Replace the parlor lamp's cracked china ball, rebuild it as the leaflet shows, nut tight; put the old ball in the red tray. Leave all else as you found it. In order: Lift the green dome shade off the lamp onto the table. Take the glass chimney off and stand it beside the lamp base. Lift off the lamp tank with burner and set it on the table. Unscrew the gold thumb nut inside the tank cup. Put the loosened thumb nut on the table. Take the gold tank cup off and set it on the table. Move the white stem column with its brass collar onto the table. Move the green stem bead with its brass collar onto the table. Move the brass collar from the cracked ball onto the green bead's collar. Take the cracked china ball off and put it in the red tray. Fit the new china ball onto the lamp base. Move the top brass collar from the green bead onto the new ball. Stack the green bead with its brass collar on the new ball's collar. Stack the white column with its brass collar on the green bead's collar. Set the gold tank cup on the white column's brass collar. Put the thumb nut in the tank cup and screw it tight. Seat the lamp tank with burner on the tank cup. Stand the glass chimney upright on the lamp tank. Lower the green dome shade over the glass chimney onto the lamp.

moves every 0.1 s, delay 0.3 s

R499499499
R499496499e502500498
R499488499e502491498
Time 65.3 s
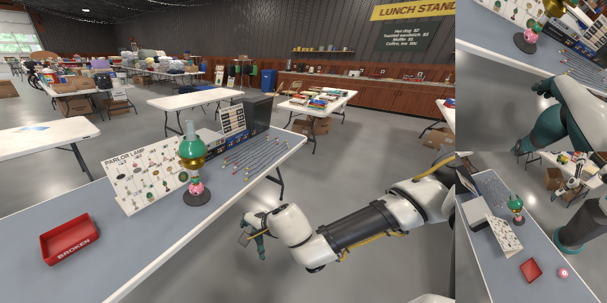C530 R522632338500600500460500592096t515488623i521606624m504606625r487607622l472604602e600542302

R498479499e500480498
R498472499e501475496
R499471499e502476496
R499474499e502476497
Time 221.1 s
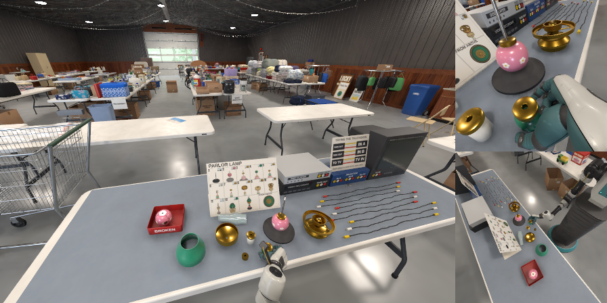C528 R546693371471568567592500539040t515509625i515584626m506544574r490540566l478539559e554642254

Rt501507499i501489499m500500497r500500498l501500498
Rt501515498i502483497r500500497
R499493500t501516498m500500497l501501497
R499483500t501519497i502481496m500500497r500500497
R500468502m500500497r500500497l500500498
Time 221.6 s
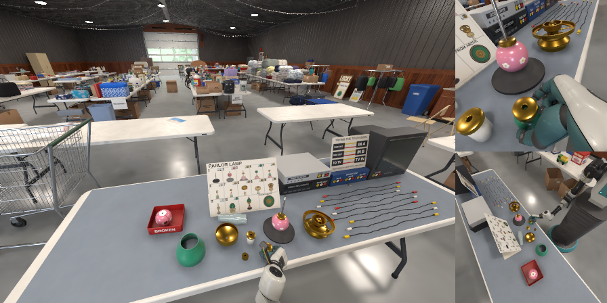C528 R546693371471568567592500539030t515515625i515577626m506544572r490541565l479539558e554642254

R502454505501499500500m500500497r500500497l500500498
R506447509501497500500m500500497r500500497l500500498
R509444513500495500500
R512443517500494500500m500500497r500501497l500501498
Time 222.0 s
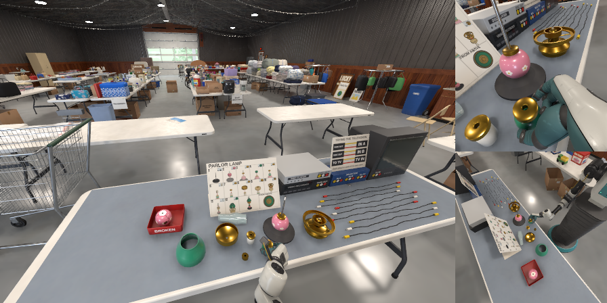C528 R546685371471568567592500539030t514515625i515576625m506544569r490540561l479540555e555642253

R512442519500494500500
R512443519500494500500
R512443518500494499500m500501498r499501498l500501498
R513443518500494499500
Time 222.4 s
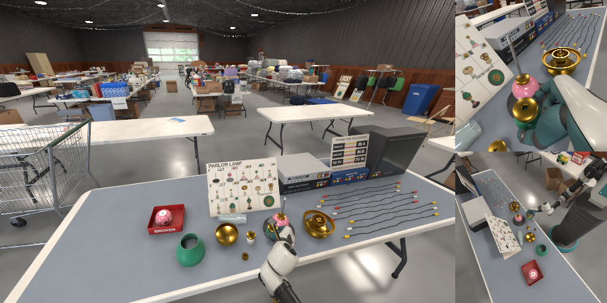C528 R550664377467568565589500545030t514515625i515576625m506544565r490541558l479541553e564640256

R513444520500494500500
R517449525500494500500
R522459532500494500500
R525472535500494500500
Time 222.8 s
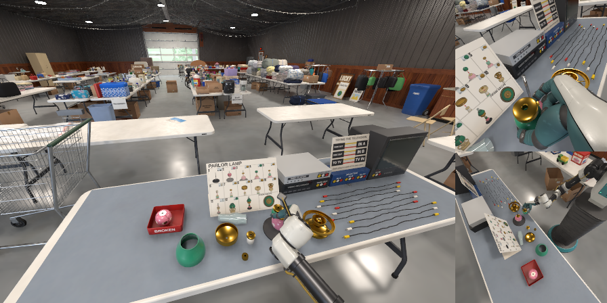C528 R554645383462568563586500552030t514515625i515576625m506545563r490542556l478542551e579631266

R523486532500495500500
R516500523t503519496r500501500
R508512513501499499500
R502514504
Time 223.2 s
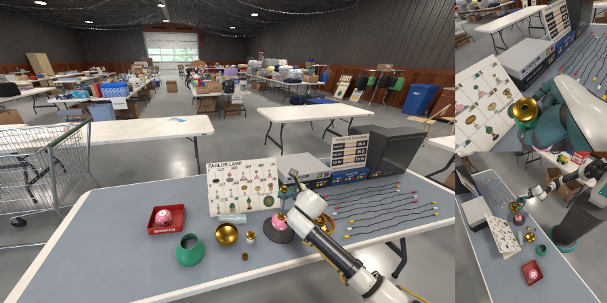C528 R563629396456568558580500560030t514515625i515576625m506545563r490542556l478542551e593616279

R500508500
R500501499500500500500
hold
hold
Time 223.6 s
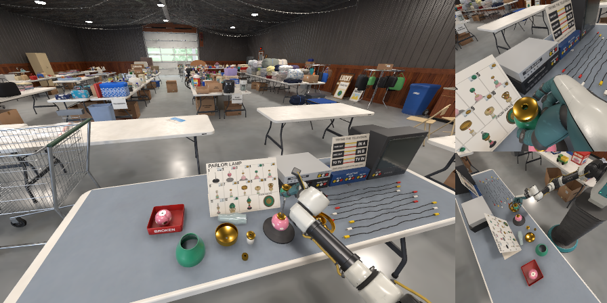C528 R567633401455568558579500561030t515516624i515576625m506545563r490543556l478542551e591616281

hold
R499499499500500499500
R500501499
R500503499
R500504499
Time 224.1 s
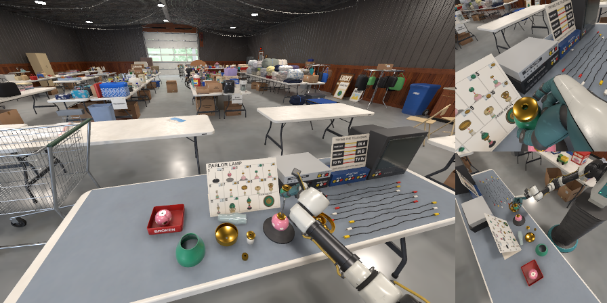C528 R567633401455568558579500561030t515516624i515576625m506545563r490543556l478542551e591617281

R499505499
R499505499
R499503499
hold
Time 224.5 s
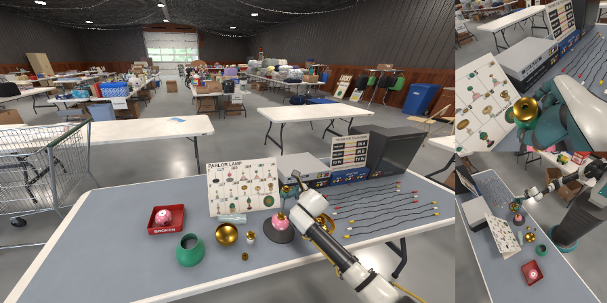C528 R567635401456569558579499561030t515516624i515576625m506545563r490543556l478542551e590617281

hold
hold
R499506499
R499515499
R499527499
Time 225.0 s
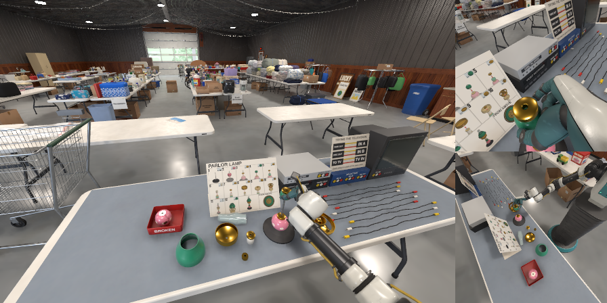C528 R567637401456569558579499561030t515516624i515576625m506545563r490543556l478542551e589619281

R499533499
R499538498
R500538499
R500536499
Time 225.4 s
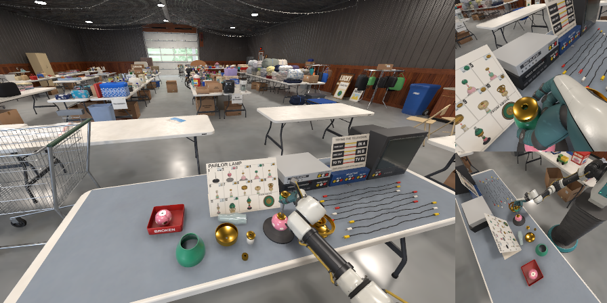C528 R567645401456569558579499561030t515516624i515576625m506545563r490543556l478542551e586621280

R499532499
R499523499500500499500
R499514499
R499506499
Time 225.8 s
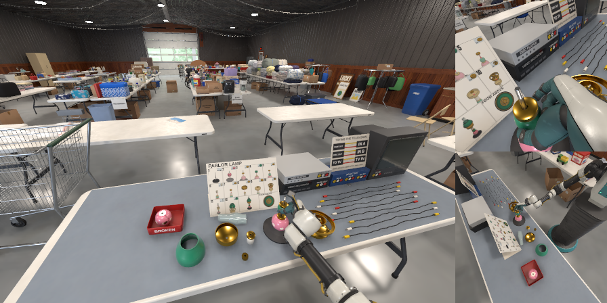C528 R567660401456569557579500561030t515516624i515576625m506545563r490543556l478542551e579627278

hold
Rt501518497
hold
hold
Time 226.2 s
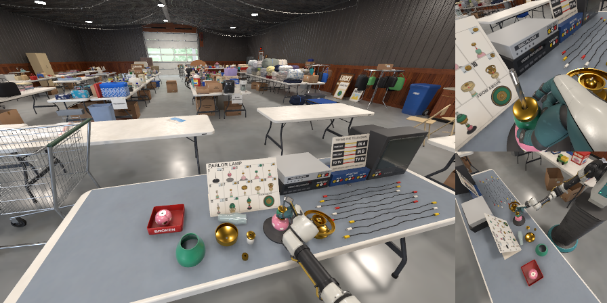C528 R567666401456569557579499562030t515516624i515576625m506545563r490543556l478542551e575630278

R500498498t500509499i501490499
R501498498t501500500i500499500
R501497498t500498500i500502500
R501496497t500496500i500504500
R505490493t500491500i500511500m500499503r500499502l500499501
R509485486t500489500i500512500m500499506r500497503l501497503
R512483475t500493500m500500506r500498506l500499504
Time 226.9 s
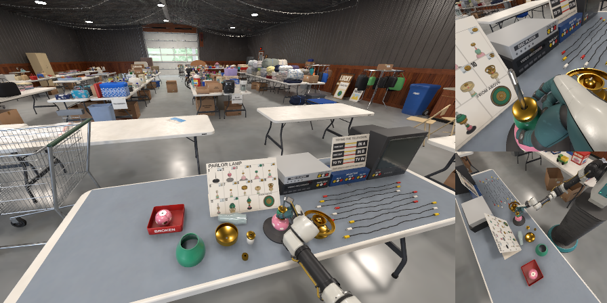C528 R567666401456569557579499561033t515513624i515577626m506545563r490543556l478542551e576629277

R512487464501500501500t500498500m500500506r500499504l500499503
R508494455m500500505r500500503l501499506
R502502452m500500504r500500502
R489509461501499501500r500500502
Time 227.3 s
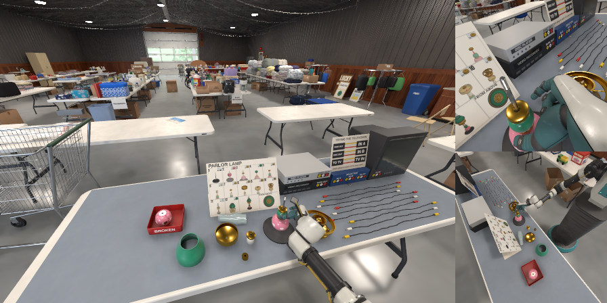C528 R571662396457569558579499561048t515503624i515589626m506544568r490540559l478540553e584626273

R476514474501500502500r500500502
R462518489501500502500m500500501r500500502
R452519499501500501500r500500502
R447521504501500501500
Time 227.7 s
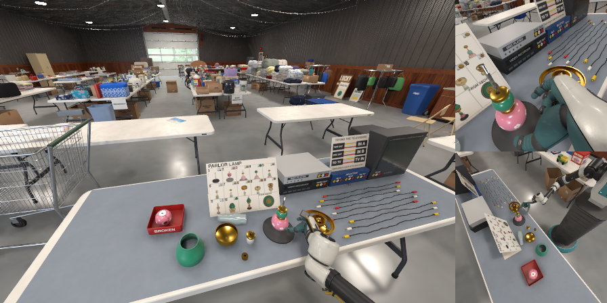C528 R572662379456568558579499561048t515504624i515590626m506544573r490540563l479539559e597619260

R447520504501500501500
R448520504501499501500
R452518504501499501500
R462514503
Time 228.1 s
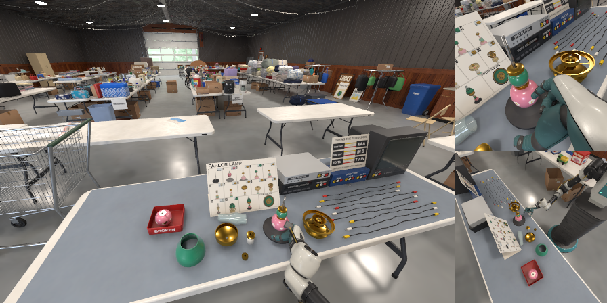C528 R555670377455566560579500561048t515504624i515590626m506544574r490540565l479539559e579633256

R473509502501500501500
R485504501
hold
hold
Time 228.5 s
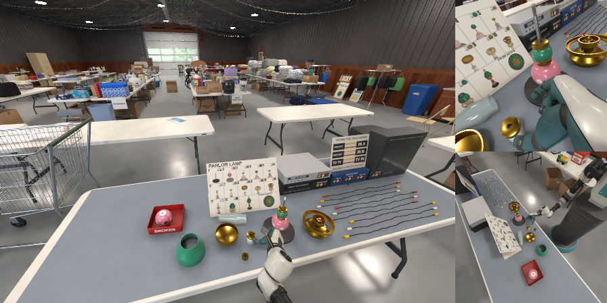C528 R537677379453565560579500561048t515504624i515590626m506544574r490540566l479539559e558641257

hold
hold
hold
R500499500
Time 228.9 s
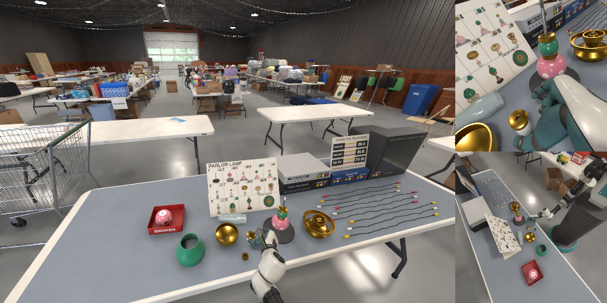C528 R534679379453564561579500561048t515504624i515590626m506544574r490540566l479539559e555642257

hold
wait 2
R496506503t500505500i501496500
R493514506
R490521510t500505500i500496500
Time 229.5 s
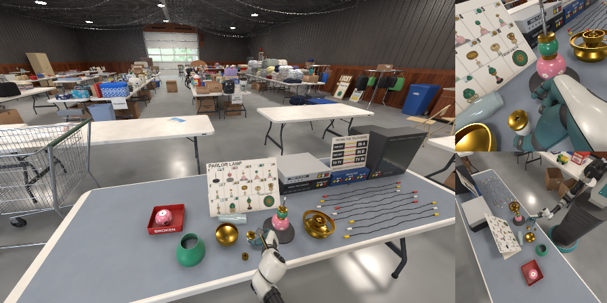C528 R534679379453564561579500561048t515504624i515590626m506544574r490540566l479539559e555642257

R490524512t500501500i499500500
R490522511t500505500i500495500m500500499
R492518508t500501500i500497500m500499500
R495510504t500506500i501495500m500500499
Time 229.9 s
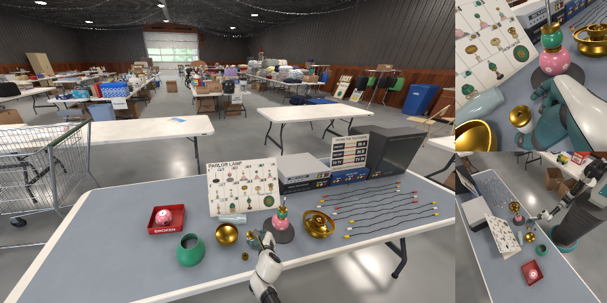C528 R531685382453564561579500561041t515509624i515586626m506544574r490540566l479539559e552642260

R498503501t500499500i500501500m500500501
Ri500501500
hold
hold
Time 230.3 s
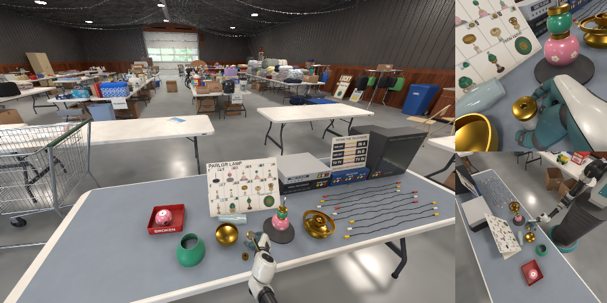C528 R529692385453564561579500561035t515513624i515582626m506544574r490540566l479539559e548642265

Rt500512500i500489500
hold
Rt500511500i500488500
Rt500509500
Rt500502500i500494500
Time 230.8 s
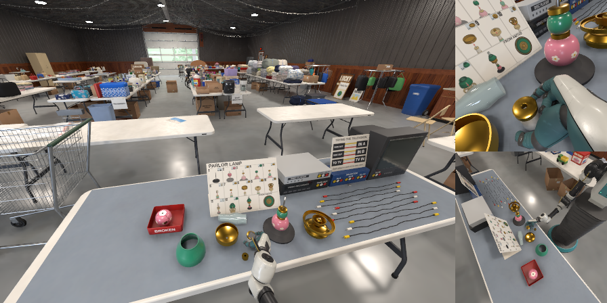C528 R529691385453564561579500561035t515513625i515581626m506544575r490540566l479539559e548642265

Ri500495499
Rt500507498i501489497m500500498r500500499l500501499
Rt501515496i502484495m500500497r500500497l500500497
R500493500t501517495i502484495m500500497l501500497
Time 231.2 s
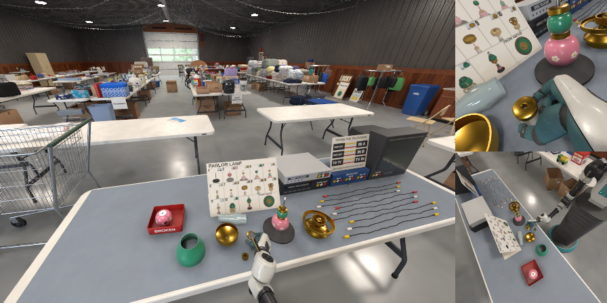C528 R529691385453564561579500561019t515523625i515571626m506544575r490540566l479539559e548642265

R500482500t501518495i502483495m500500497r500500497l501500497
R502467501i502483496m500500497r500500497l501501497
R506453502m500500497
R512445504t502517496m500500497r500500497l500500498
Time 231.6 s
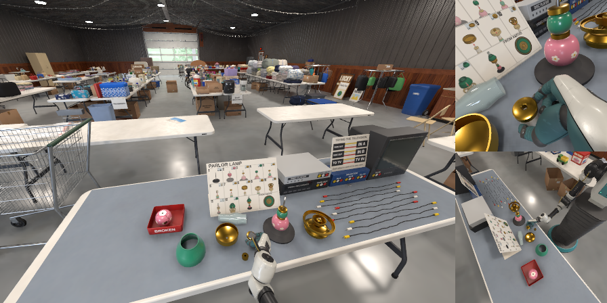C528 R529691385453564561579500561018t515523624i515568625m507544572r490540564l479539557e548642265

R517443507m500500497r500501497l500500498
R520442509
R521443509m500500497r500501498l500501498
R522443509
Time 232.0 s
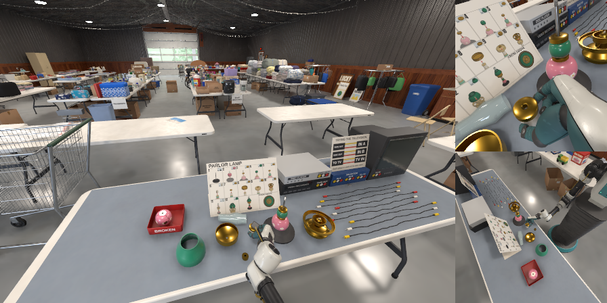C528 R532675386453564561579500561018t515524624i514568626m507544568r490540560l479540554e552642263

R522443509
R523443510m500501498r499501499l500501499
R525444511
R531451513
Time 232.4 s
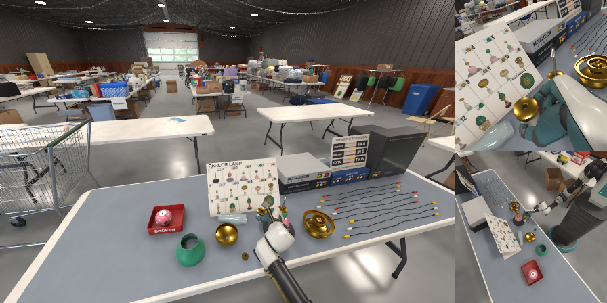C528 R540654389453564561579500561018t515523624i514568626m507544565r490541557l479540552e563638268

R539460517r500502499
R542474517
R539487516
R529501511
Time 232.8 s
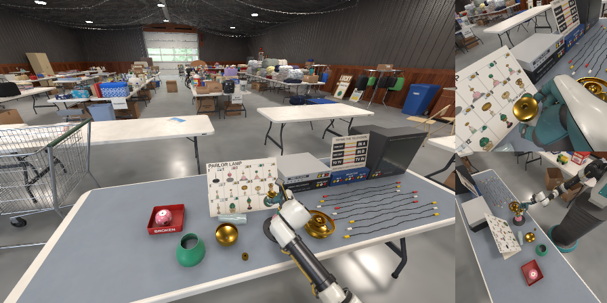C528 R550633394453564561579500561018t515523624i514568626m507545563r490542556l478541551e580628277

R516512506
R505515501
hold
hold
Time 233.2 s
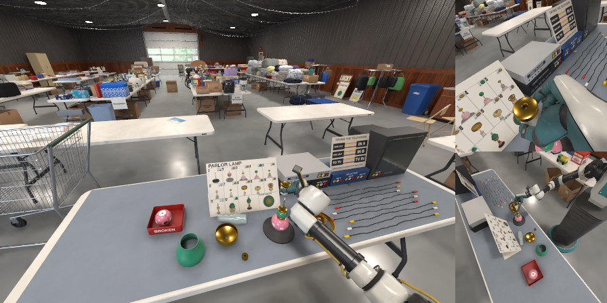C528 R564627400453564560579500562018t515523624i514568626m507545563r490543556l478541551e594614281

hold
hold
R500499500499500499500
R500500500
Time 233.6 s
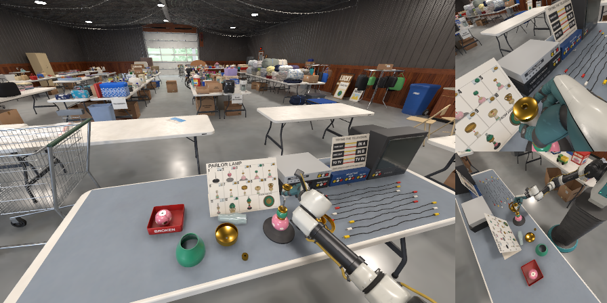C528 R567632401453564561579500561018t515523624i514568626m507545563r490543556l478541551e593615280

R500502500499500499500
R499504500
R499504500
R499504499
R499504499
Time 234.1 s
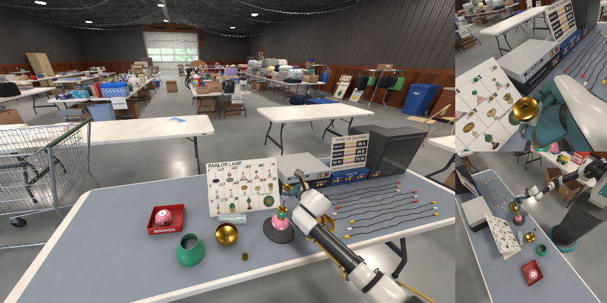C528 R567632401453565560579500561018t515523624i514568626m507545563r490543556l478541551e593616280

hold
R499500499
hold
hold
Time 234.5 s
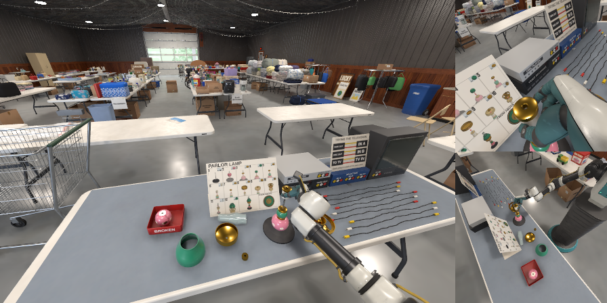C528 R567635401454565560579500561018t515523624i514568626m507545563r490543556l478541551e591617280

R499508499
R499520499
R499532499
R499536499
R499530499
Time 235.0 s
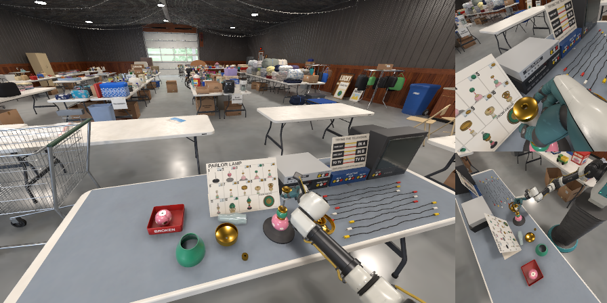C528 R567636401454565560579500561018t515523624i514568626m507545563r490543556l478541551e590618280

R499520499
R500509499
hold
hold
